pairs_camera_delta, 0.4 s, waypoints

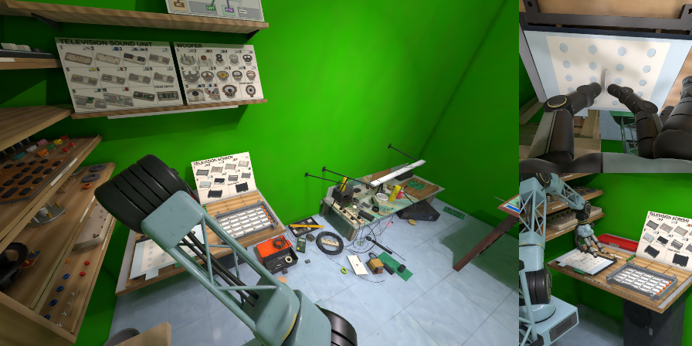R -464 320 866, -4 85 52, 92 -18 36, 9, tips 0 -19 175, 30 124 157, 0 13 177, -30 121 160. Base. Camera 837, 0 -84 -54

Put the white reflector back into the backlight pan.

position x=+0 y=+11 z=+8 rotation rx=+0.0 ry=+0.0 rz=+0.1 grip=+1 thumb thumb_x=+0 thumb_y=+2 thumb_z=+0 index index_x=+0 index_y=+0 index_z=+0 middle middle_x=+0 middle_y=+2 middle_z=+0 ring ring_x=+0 ring_y=+3 ring_z=-3 | base forward=+0 left=+0 turn_left=+0.0
